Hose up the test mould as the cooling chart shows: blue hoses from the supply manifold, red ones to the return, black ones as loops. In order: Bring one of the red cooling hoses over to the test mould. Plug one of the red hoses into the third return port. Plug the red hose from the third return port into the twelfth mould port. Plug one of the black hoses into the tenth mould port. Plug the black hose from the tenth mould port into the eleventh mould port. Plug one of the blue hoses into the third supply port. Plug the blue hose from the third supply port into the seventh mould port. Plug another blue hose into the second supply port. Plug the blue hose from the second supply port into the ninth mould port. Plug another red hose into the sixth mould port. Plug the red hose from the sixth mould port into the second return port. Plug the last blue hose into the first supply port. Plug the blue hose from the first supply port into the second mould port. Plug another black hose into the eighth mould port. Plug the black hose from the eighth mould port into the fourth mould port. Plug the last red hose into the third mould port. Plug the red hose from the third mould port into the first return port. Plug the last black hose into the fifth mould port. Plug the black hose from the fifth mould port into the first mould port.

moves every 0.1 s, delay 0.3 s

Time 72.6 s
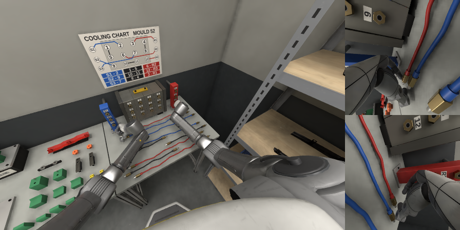C547 R514669422549576543440494580014t516529622i518573623m507547580r489544571e548632305 L402678357443576469550502414014t516471623i518428623m507453580r489456572e424632265

hold
hold
hold
Li500500501
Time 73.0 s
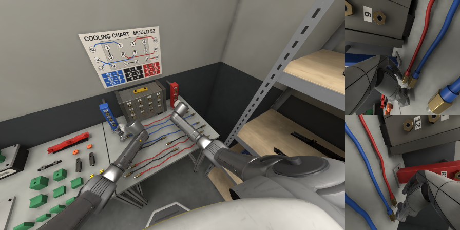C547 R514669422549576543440494580014t516529622i518573623m507547580r489544571e548632305 L402678357443576469550502414014t516471623i518428623m507453580r489456572e424632265

L500499499
L502499500501499500500
L504499501
L506499502502500501500
L506500503502500501500
L506500502
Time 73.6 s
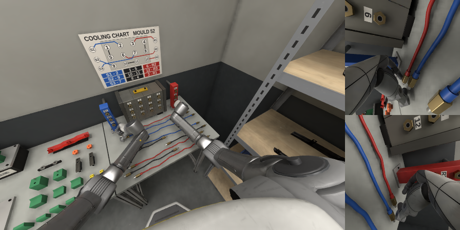C547 R514669422549576543440494580014t516529622i518573623m507547580r489544571e548632305 L402678357443576469551503414015t516471623i518428624m507453580r489456572e424632265

L506500502502500500500
L506499501i500500499
L504500501501499501500
L502500501501499501500
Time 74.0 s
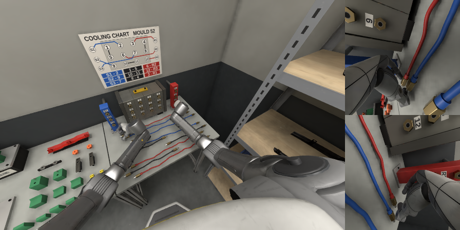C547 R514669422549576543440494580014t516529622i518573623m507547580r489544571e548632305 L405678359443576470551505414015t516471623i518428624m507453580r489456572e426632267

Lt500499499
hold
L500500499
Lt500499500
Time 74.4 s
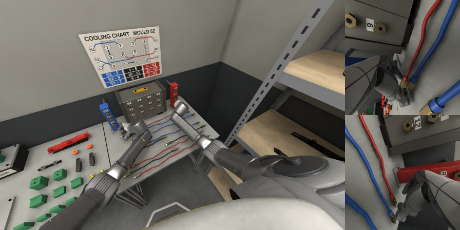C547 R514669422549576543440494580014t516529622i518573623m507547580r489544571e548632305 L407678360442576471552507415015t516472622i518428623m507453580r489456572e428631268

hold
Lt500497501i500503501
Lt500496501i500504501
Li501505500
Lt501495500i501506500
Lt501494500i501506500
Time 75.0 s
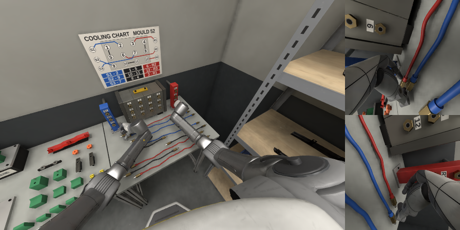C547 R514669422549576543440494580014t516529622i518573623m507547580r489544571e548632305 L407678360442577472552507415014t516471622i518428623m507453580r489456572e428631268

Li500505500
Lt501495500i501506500
Lt500498499i500503498
Lt500495498i501505497m500499498r500500497
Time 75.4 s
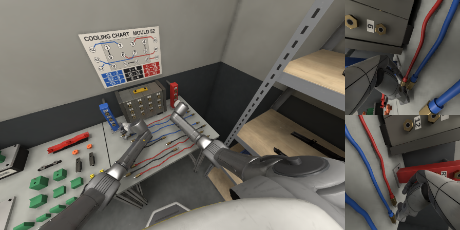C547 R514669423549576543440494580014t516529622i518573623m507547580r489544571e548632306 L407678360442577472552507415006t517466622i519434624m507453580r489456572e428631268

Lt500495498i501506497m500500496
Lr500500497
Lm500500497r500500497
Lm500500497r500500497
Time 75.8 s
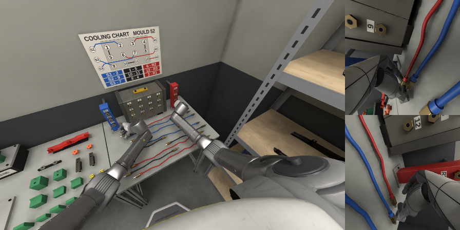C547 R514669422549576543440494580014t516529622i518573623m507547580r489544571e548632305 L407678360442577472552507415004t517465622i519436624m507453579r489456570e428631268

hold
Lm500500497r500500497
L499499499
L499496499t500495499m500500497r500499497
L499493498
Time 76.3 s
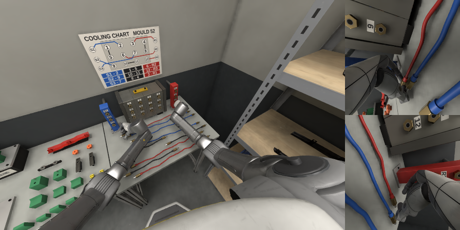C547 R514669422549576543440494580014t516529622i518572623m507547580r489544571e548632305 L407678360442577472552507415004t517465622i519436624m507453574r489456566e428631268

L500492498t500496499i500502499m500499499r500498499
L500494498t500497499m500499501r500499501
Lt500497499i500502499r500500502
Lm500500502
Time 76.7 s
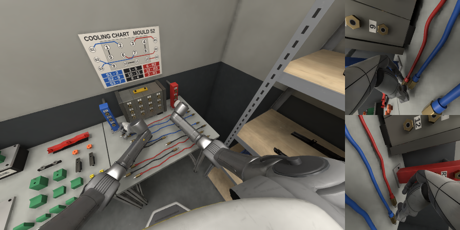C547 R514669422549576543440494580014t516529622i518573623m507547580r489544571e548632305 L407677360442577472552507415001t517463622i519438623m507453571r489455562e427631267

Lt500499500
L500499499r500500501
Lm500500501
hold
Li500502500
L499501499
hold
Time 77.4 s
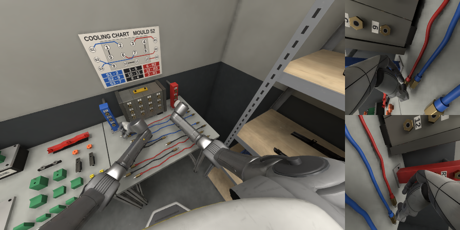C547 R514669422549576543440494580014t516529622i518573623m507547580r489544571e548632305 L407676360442577472552507415000t518461622i519439623m507453573r489455565e427631267

Lt500498500
hold
Lt500497499i500503499
Lt500496499
Li501504499m500500499r500500499
Lt501495498i501504498m500500498r500500498
hold
Lm500499498r500499498
L500502498
L500503498
L499504498
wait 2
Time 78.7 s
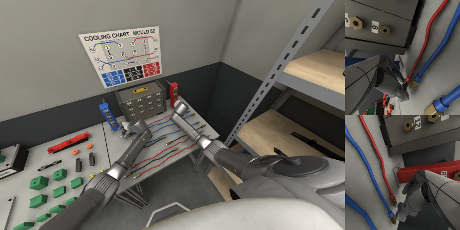C547 R514669423549576543440494580014t516529622i518573623m507547580r489544571e548632306 L407676360442577472552508415000t518461622i519439623m507452570r489454562e427631268

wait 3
L499504498
L499506498
hold
hold
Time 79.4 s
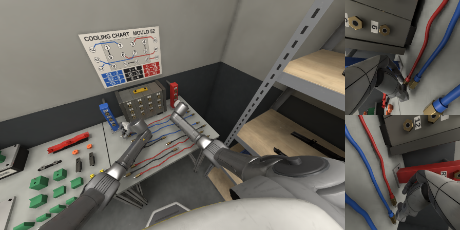C547 R514669423549576543440494580014t516529622i518573623m507547580r489544571e548632306 L407676360442577472552508415000t518462621i519439623m507452570r489454562e427631268

hold
L499502498
hold
hold
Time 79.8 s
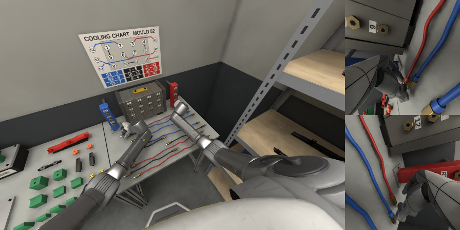C547 R514669423549576543440494580014t516529622i518573623m507547580r489544571e548632306 L407677360442577472552508415002t518463622i519437624m507452570r489454562e427631268

L499503498
L499504498
hold
L499504498
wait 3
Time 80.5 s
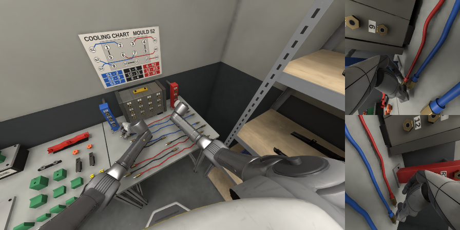C547 R514669423549576543440494580014t516529622i518573623m507547580r489544571e548632306 L407678360442577472552508415002t517463622i519437624m507452570r489454562e428631268

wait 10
L497503497
L495503496
L493503494
L492503494
L491503493
L492503494
L494503495
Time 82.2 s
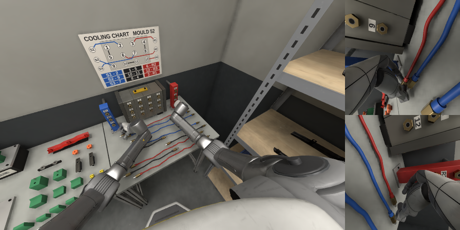C547 R514669423549576543440494580014t516529622i518573623m507547580r489544571e548632306 L406678360442577472552508415002t517463622i519437624m507452570r489454562e427632267

hold
hold
hold
hold
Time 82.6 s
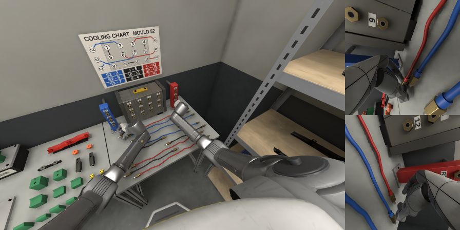C547 R514669423549576543440494580014t516529622i518573623m507547580r489544571e548632306 L404678359442577472552508415003t517463622i519437624m507452570r489454562e425632266

L496503496
L494503495
L492503494
L492504494
L492504495
L492504495
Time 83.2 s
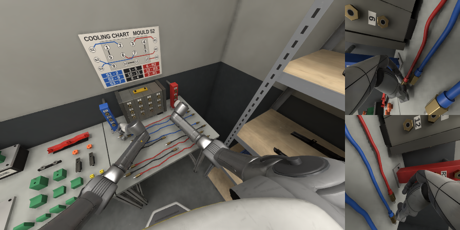C547 R514669423549576543440494580014t516529622i518573623m507547580r489544571e548632306 L403678358442577472552508415003t517463622i519437624m507452570r489454562e425633265

hold
hold
hold
hold
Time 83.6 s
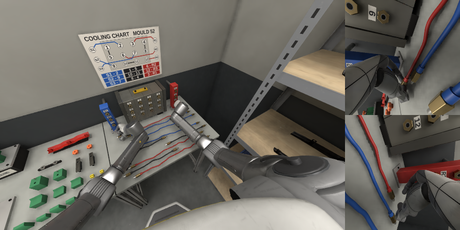C547 R514669423549576543440494580014t516529622i518572623m507547580r489544571e548632306 L401678357442577472552508415003t517463622i519437623m507452570r489454562e423633264

hold
L497502497t501497500i500503499
Lt500499500i500501500
L497501497t500501500i500499500
hold
L499501497t500501500i500498500
Lt500502500
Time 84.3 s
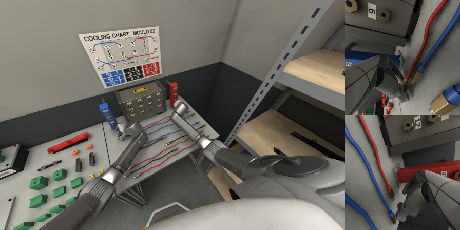C547 R514669423549576543440494580014t516529622i518573623m507547580r489544571e548632306 L400678357442577472552508415003t517463622i519437623m507452570r489454562e423633264

L502500499t499505500i499495500
L505499502t499505500
L507499503t500503500m500500501
L507498503m500501503r500501502
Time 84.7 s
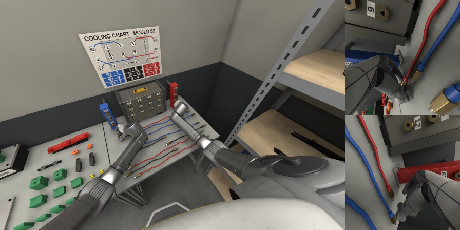C547 R514669422549576543440494580014t516529622i518573623m507547580r489544571e548632305 L400678356442577472552507415006t517465622i519435624m507452570r489454562e423634263

L506499502t500499500m500501506r500502505
L505499502m500501506r500501506
L503500501m500500505r500501506
L501500499m500500504
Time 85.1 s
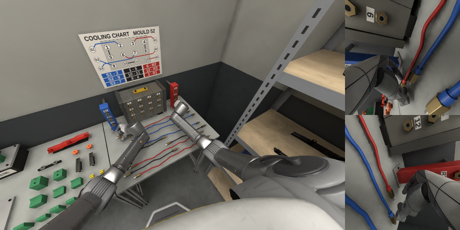C547 R514669422549576543440494580014t516529622i518573623m507547580r489544571e548632305 L403678358442576471552507415012t516469622i518430624m507452571r489454562e425633265

hold
Lr500500501
hold
hold
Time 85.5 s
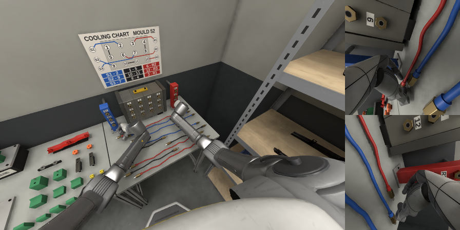C547 R514669422549576543440494580014t516529622i518573623m507547580r489544571e548632305 L404678358442577472552507415011t517469622i518430624m507453578r489456570e426632266

L501500499
L503500499
L504500500t500501501
L504500500
hold
L501501499
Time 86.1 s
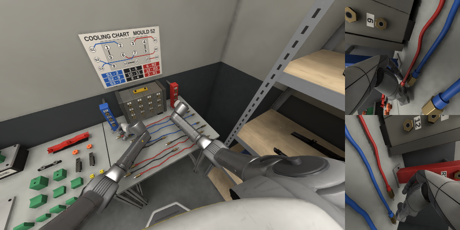C547 R514669422549576543440494580014t516529622i518573623m507547580r489544571e548632305 L405678358442577472552507415010t517468622i518430624m507453579r489456571e426632266

Lt500501500
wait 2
Lt500497500i500503500
Lt501496500i501505500
hold
Lt501495500i501505500
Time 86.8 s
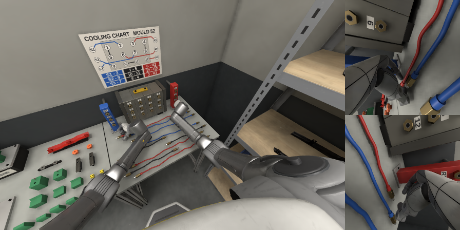C547 R514669423549576543440494580014t516529622i518573623m507547580r489544571e548632305 L406678359442577472552507415011t517469622i518430624m507453579r489456571e427632266

Lt501496500i501505500
Lt501496500
Lt501496500i501505500
Lt500496500i500505500
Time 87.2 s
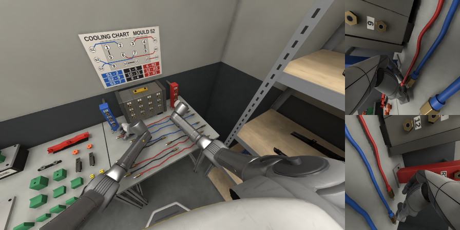C547 R514669423549576543440494580014t516529622i518573623m507547580r489544571e548632306 L406678359442577472552507415005t517465622i519435624m507453579r489456571e427632266

Lt499500500i500501499
Lt500496498i500505497
Lt501492497i502509495m500500497r500500497
Lt501489496i502512494
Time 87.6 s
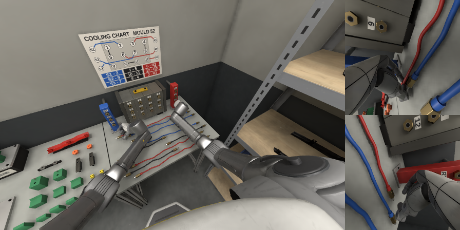C547 R514669422549576543440494580014t516529622i518573623m507547580r489544571e548632305 L406678359442577472552508415000t518461622i519438625m507453580r489456571e427632266

Lt501489497m500500496r500500497
Lt501489496m500500497r500500497
Lt501489496m500500497r500500497
Lt501489496m500500497r500500497
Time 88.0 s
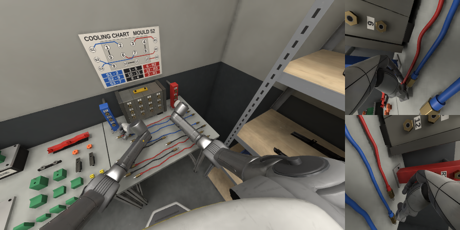C547 R514669422549576543440494580014t516529622i518573623m507547580r489544571e548632305 L406678359442577472552508415000t518461622i519439623m507453577r489456568e427632266

L499500498t501489496m500500497r500499497
L499498498
L499495498t501489496m500500497r500499497
L499493497t500493498i501508497m500500497
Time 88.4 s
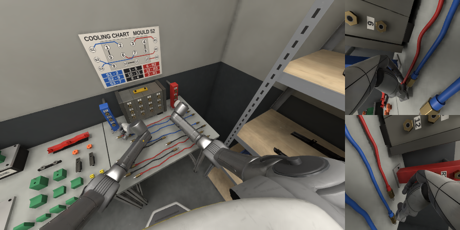C547 R514669422549576543440494580014t516529622i518573623m507547580r489544571e548632305 L406678359442577472552508415000t518461622i519439623m507453573r489456565e427632266

L500491497t500496499i501505498r500499498
L501491497m500499498
L501493498t500495499
L501496498m500499500
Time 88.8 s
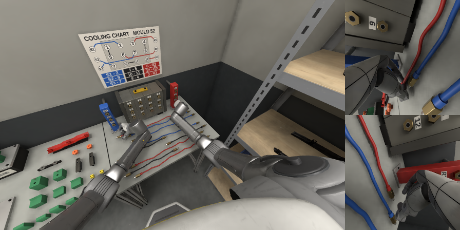C547 R514669422549576543440494580014t516529622i518573623m507547580r489544571e548632305 L406677358442577472552507415000t518461622i519439623m507453570r489455561e427632266

hold
hold
hold
L498498497t500493497i501507497r500500501
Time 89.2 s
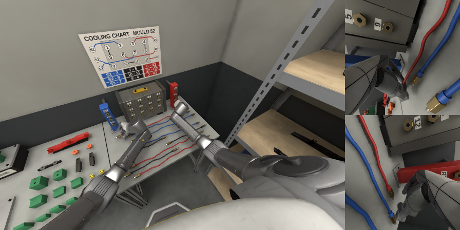C547 R514669422549576543440494580014t516529622i518572623m507547580r489544571e548632305 L406675358442577472552507415000t518461622i519439624m507452568r489454560e427633265

L497497495t501490496i502510495
L496497494t501489496i502511495
L497497494t501489496r499499499
L497497494t501489496m500500499
L497497495t501489496
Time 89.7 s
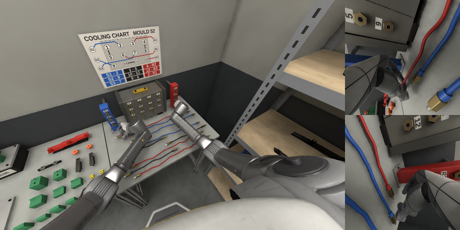C547 R514669422549576543440494580014t516529622i518573623m507547580r489544571e548632305 L406674357442577472552507415000t518461622i519439624m507452568r489454561e426633264

L497497495t501489496
L497497494
L496496494t501489496
L497496494t501488496
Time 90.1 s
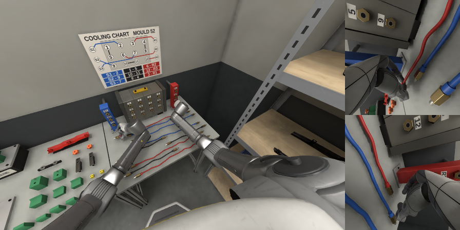C547 R514669422549576543440494580014t516529622i518573623m507547580r489544571e548632305 L405673355442577472552507415000t518461622i519439624m507451568r488453560e425634263

Lt501488496
hold
L499499499
hold
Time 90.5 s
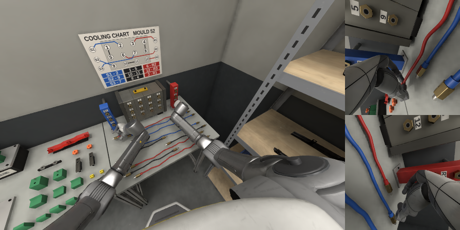C547 R514669422549576543440494580014t516529622i518572623m507547580r489544571e548632305 L403672354442577472552507415000t518461622i519439624m507452568r488453560e424635261

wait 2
R496499497
R493500495500501500500t500505499i500496499m500500499r500500499
R489501493499502499500t500501500i500499500m500500501r500499500
R486502491499502499500t500503499i500497499m500501500r500500499e493498503
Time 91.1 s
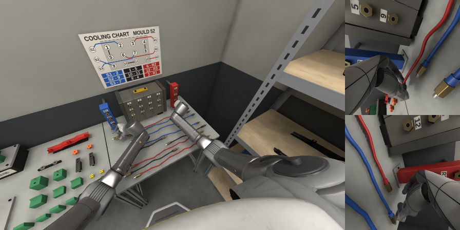C547 R514669422549576543440494580014t516529622i518572623m507547580r489544571e548632305 L403672353442577472552507415000t518460623i519439624m507452568r488453560e424635261

R484502490499502499500t500499501i500500501m500500501r500500501e497497504
R486502489
R486501490499502500500
R486501490499502500500e492497502
